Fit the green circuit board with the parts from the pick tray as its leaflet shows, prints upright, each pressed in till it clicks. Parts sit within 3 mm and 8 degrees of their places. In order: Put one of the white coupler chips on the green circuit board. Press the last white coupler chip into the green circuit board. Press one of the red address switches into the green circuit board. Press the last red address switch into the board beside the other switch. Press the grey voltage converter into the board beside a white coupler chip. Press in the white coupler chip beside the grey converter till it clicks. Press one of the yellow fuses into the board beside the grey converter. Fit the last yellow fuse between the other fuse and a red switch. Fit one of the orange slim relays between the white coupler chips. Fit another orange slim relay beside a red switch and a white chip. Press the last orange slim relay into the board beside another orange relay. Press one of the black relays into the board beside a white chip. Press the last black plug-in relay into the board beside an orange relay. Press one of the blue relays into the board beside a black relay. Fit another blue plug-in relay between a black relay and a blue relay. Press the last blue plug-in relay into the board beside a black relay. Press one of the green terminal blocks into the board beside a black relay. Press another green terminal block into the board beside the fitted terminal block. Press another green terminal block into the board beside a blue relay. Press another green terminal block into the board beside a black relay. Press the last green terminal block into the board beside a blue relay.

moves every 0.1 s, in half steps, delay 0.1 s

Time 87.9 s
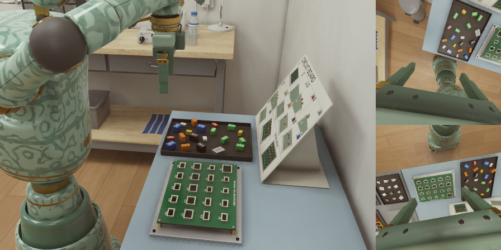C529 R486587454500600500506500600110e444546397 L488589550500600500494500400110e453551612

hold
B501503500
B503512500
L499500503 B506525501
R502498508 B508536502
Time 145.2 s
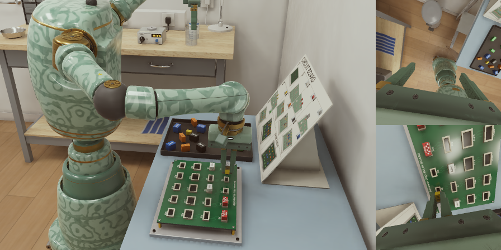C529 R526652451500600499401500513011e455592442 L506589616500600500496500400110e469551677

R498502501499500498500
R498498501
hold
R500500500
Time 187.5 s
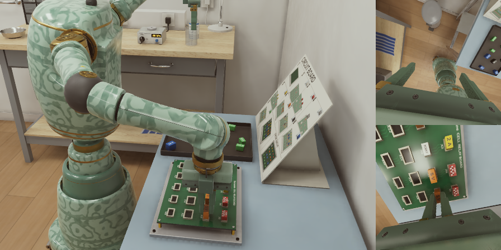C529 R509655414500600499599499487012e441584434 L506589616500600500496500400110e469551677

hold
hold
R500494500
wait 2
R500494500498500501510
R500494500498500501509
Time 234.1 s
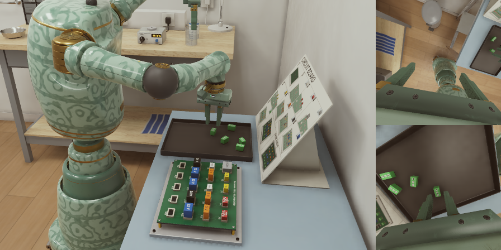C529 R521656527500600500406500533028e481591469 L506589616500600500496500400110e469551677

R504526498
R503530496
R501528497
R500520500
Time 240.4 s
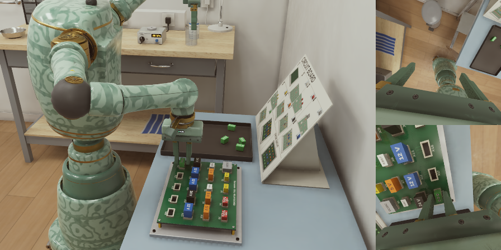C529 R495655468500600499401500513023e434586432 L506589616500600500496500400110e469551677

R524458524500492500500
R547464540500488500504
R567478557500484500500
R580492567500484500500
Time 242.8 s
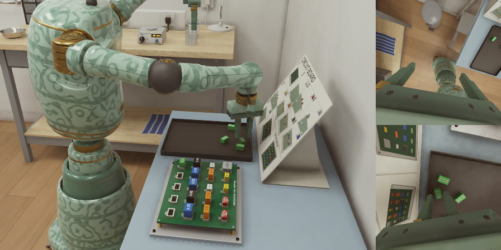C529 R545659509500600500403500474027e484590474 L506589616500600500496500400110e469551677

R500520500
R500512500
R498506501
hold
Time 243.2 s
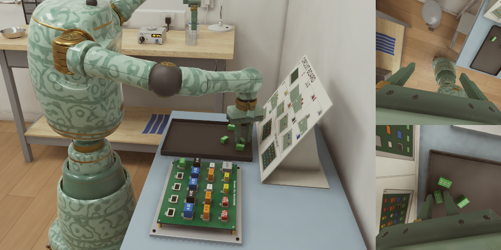C529 R545663509500600500403500474027e484592475 L506589616500600500496500400110e469551677

hold
R500498500500500500473
hold
R498498501
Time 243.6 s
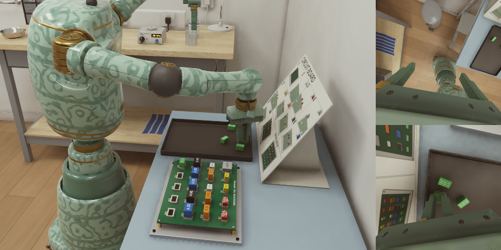C529 R545663509500600500403500474014e484592475 L506589616500600500496500400110e469551677

hold
R497494499
R499476498
R496456497
R485440487500504500500
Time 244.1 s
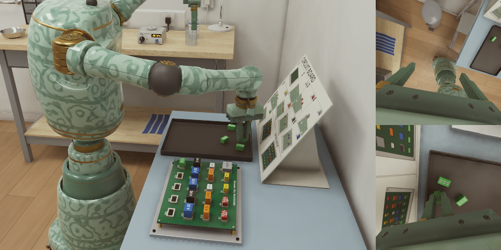C529 R545660509500600500403500474014e484591474 L506589616500600500496500400110e469551677

R470436470500510500500
R451444448501514502500
R434458429499514503500
R423470421499514503500
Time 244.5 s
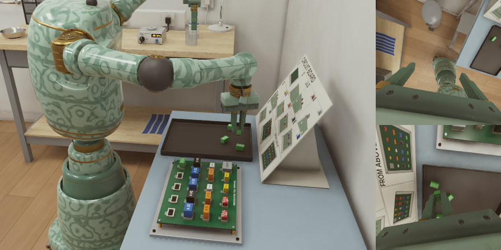C529 R537648501501600500402501481014e479584465 L506589616500600500496500400110e469551677

R420476418501516502500
R422482417501516502500
R422486417499516503500
R420490418499514503500
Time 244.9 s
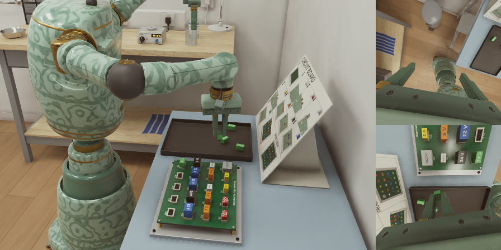C529 R521643484501600500400501492014e463581447 L506589616500600500496500400110e469551677

R419494416499514503500
R418500415500516500500
R422504419500516500500
R430512427501516502500
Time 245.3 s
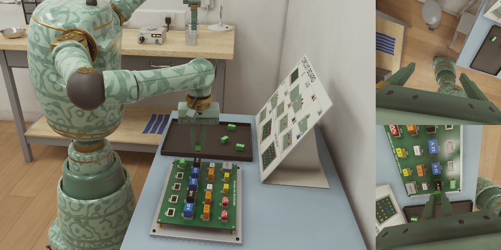C529 R504642467501600500400501503014e443582435 L506589616500600500496500400110e469551677

R443520440499514503500
R462532461498510501500
R480538481498506501500
R492534493
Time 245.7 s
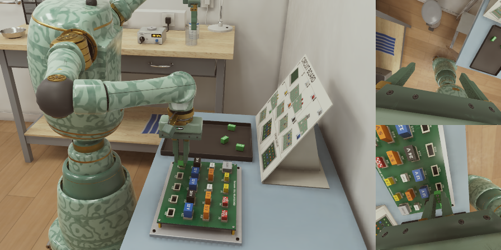C529 R493648456500600500401500512014e427584430 L506589616500600500496500400110e469551677

R499522498
R500510500
hold
hold
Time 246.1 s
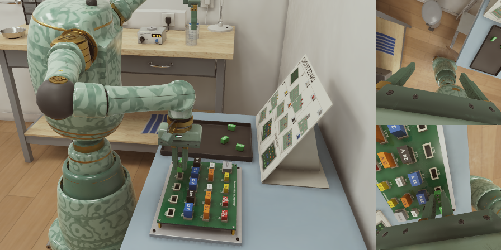C529 R493652456500600499401500513014e427586430 L506589616500600500496500400110e469551677

R498508496
R497516495
R497516499
R499510503
R500506504501500497500
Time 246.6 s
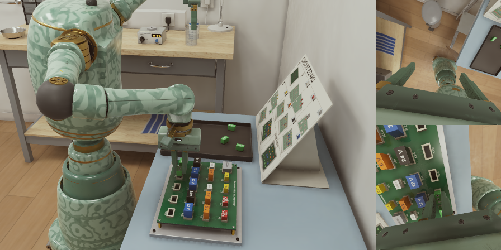C529 R493655455500600499401500513014e427586430 L506589616500600500496500400110e469551677

R499504503
R500504500
R501504497
R500504500
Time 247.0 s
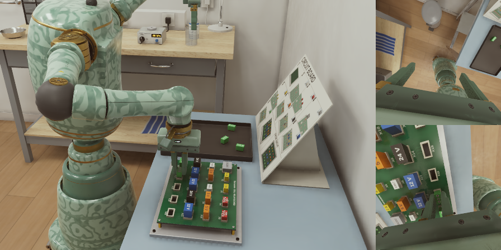C529 R493656455501600500401501513014e427586430 L506589616500600500496500400110e469551677

R500506500
R498516501
R498524501
R498524501
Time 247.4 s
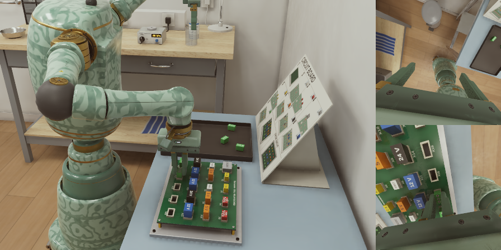C529 R493656455501600499401501513014e427586430 L506589616500600500496500400110e469551677

R499522498501500502500
R499518498
R500510500
R500506500
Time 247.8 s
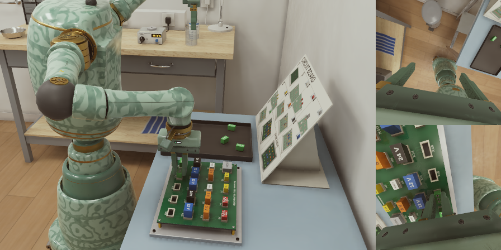C529 R493656456501600499401501513014e427586430 L506589616500600500496500400110e469551677

R500500500
R500498500
R500496500
hold
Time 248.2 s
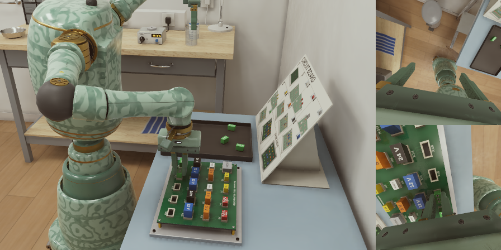C529 R493656456501600500401501513014e427587430 L506589616500600500496500400110e469551677

hold
R500496500500500500510
R500496500500500500509
hold
hold
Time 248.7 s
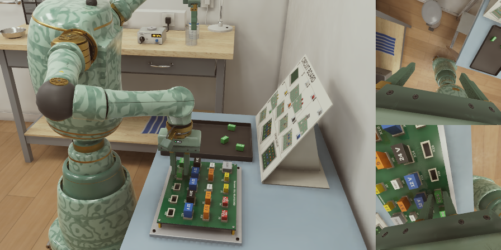C529 R493656455501600500401501513023e427586430 L506589616500600500496500400110e469551677

R498490501
R498472501
R505458511500506500500
R519454531500516500500
R535464556500522500504e552484511
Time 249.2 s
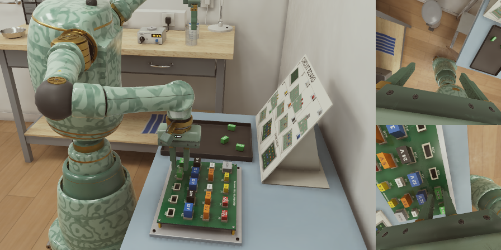C529 R493651456501600500401501515023e427586430 L506589616500600500496500400110e469551677

R549480576500524500500
R557492588498524501500
R559500594501524502500
R559506594500524500500
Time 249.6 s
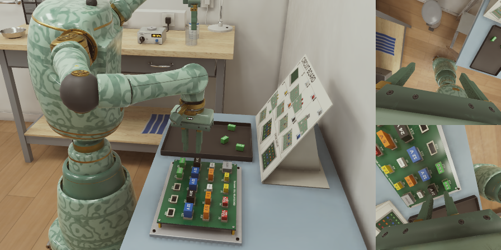C529 R503646471501600499405501531027e442583435 L506589616500600500496500400110e469551677

R559510594502524499500
R558512592502524499500
R559516594501526497500
R554520587499524498500
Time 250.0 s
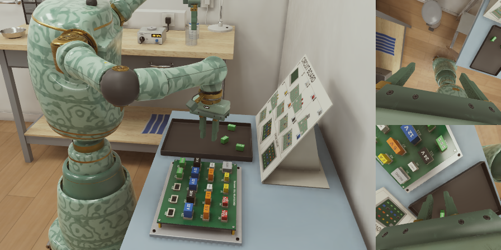C529 R516648491500600500412500548027e462585446 L506589616500600500496500400110e469551677

R548520575500524500500
R539520559502524499500e545512554
R530520546501520497500
R520520533501514497500
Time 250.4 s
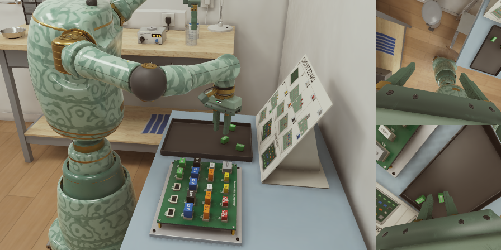C529 R527652507499600499423500563027e475588459 L506589616500600500496500400110e469551677

R511518519501510497500
R505512506
hold
R500500500500500500500
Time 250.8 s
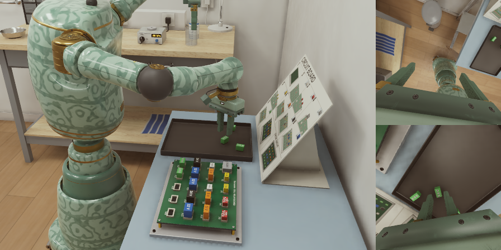C529 R530656512501600499428501569027e478590464 L506589616500600500496500400110e469551677

hold
hold
R500510500
R501522502
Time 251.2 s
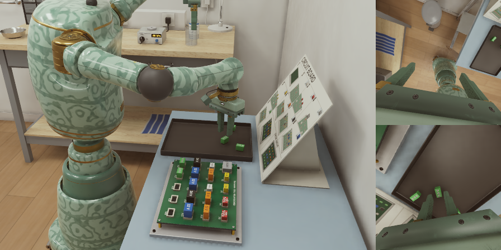C529 R530656512500600499428501569027e478590464 L506589616500600500496500400110e469551677

R499528503
R498528501
R500522500
R500512500
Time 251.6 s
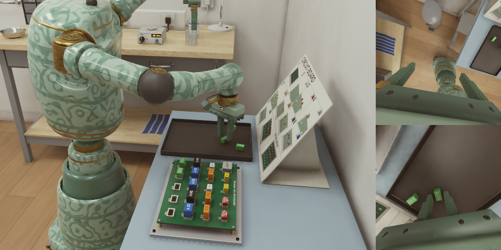C529 R531662512500600499428501569027e478593465 L506589616500600500496500400110e469551677

hold
R498500501500500500473
hold
hold
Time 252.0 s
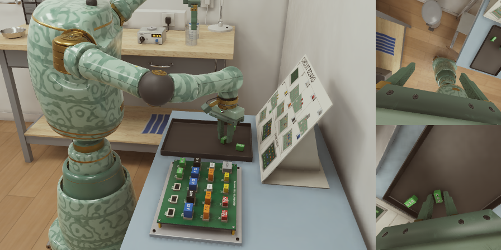C529 R531663512500600499428501569014e478594465 L506589616500600500496500400110e469551677

hold
R499498498
R497488493500498500500
R491478486500494500500
R482470471500488500500
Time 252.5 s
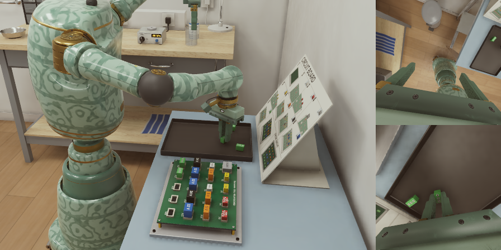C529 R530662511500600499427501568014e478594465 L506589616500600500496500400110e469551677

R472466454500482500500
R462464434500478500500
R454464420501478502500
R448464407499478503500
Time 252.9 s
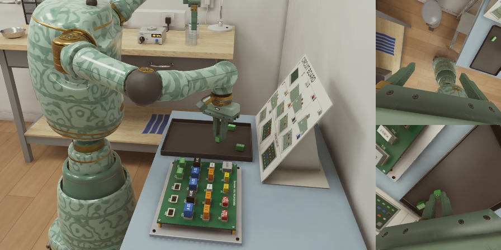C529 R524655500501600500418501558014e472589455 L506589616500600500496500400110e469551677

R445468402498478501500
R444472400500478500500
R442474399501478502500
R441476397499478503500
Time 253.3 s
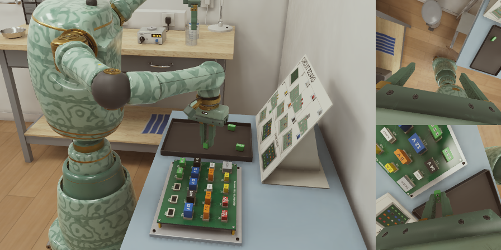C529 R512648480501600500410501543014e455585441 L506589616500600500496500400110e469551677

R442480395498476501500
R442484395498476501500
R444490398499478503500
R449500409498478501500
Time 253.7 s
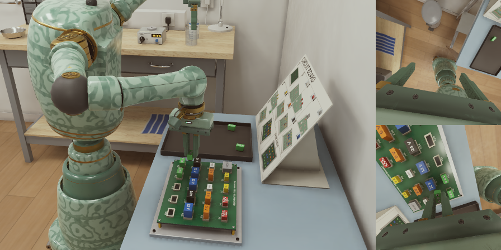C529 R499644458501600500404501527014e435584432 L506589616500600500496500400110e469551677

R457510423500478500500
R471526447500484500500
R485536472498492501500
R495534489498496501500
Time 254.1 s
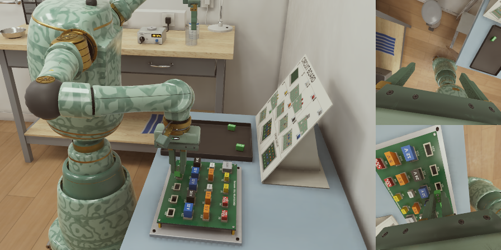C529 R491648444500600500401500514014e422585429 L506589616500600500496500400110e469551677

R499522498
R498510501
hold
hold
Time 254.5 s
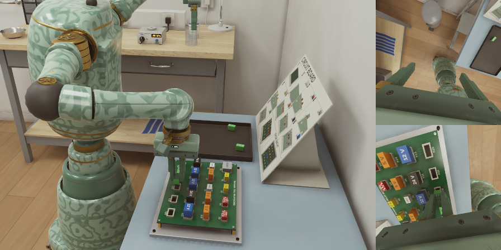C529 R491652443500600499401500513014e421586429 L506589616500600500496500400110e469551677

hold
R499506498
R498514496
R500516500
R500512504
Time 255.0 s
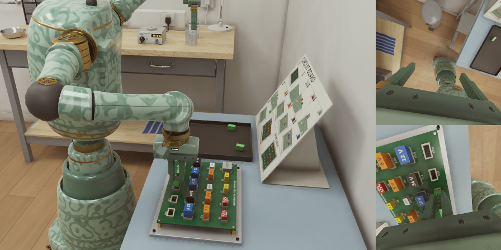C529 R491654443500600500401500513014e421586429 L506589616500600500496500400110e469551677

R500506504
R499504503
R500504500
R501506497
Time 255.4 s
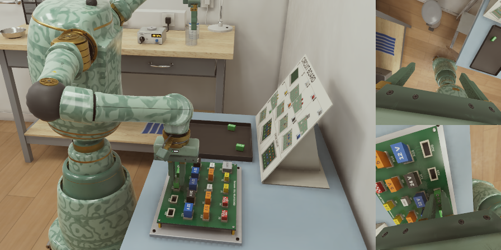C529 R491655443500600499401500513014e422586429 L506589616500600500496500400110e469551677

R499508498
R500506500
R498516501
R498524501
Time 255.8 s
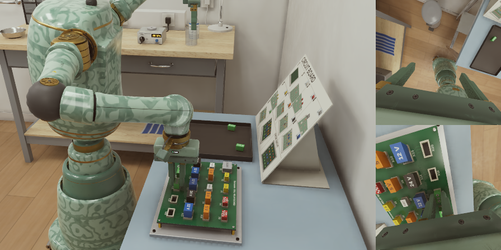C529 R491656443500600499401500513014e422586429 L506589616500600500496500400110e469551677

R498524501
hold
R500516500
R500510500
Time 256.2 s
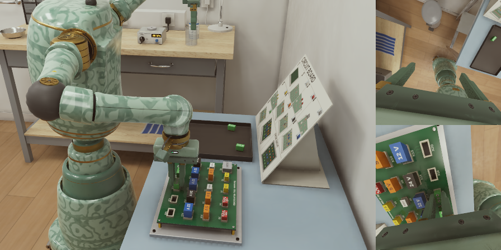C529 R491656443501600499401501513014e422586429 L505589616500600500496500400110e469551677

R500504500
R500500500
R500498500
R500496500
hold
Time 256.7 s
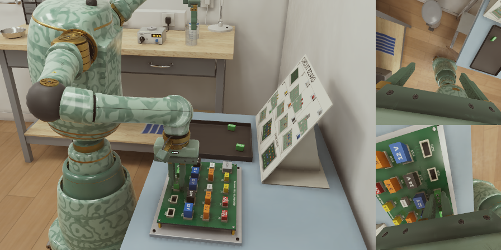C529 R491656443500600500401500513014e422586429 L506589616500600500496500400110e469551677

hold
R500496500500500500510
R500496500500500500509
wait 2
R498490501
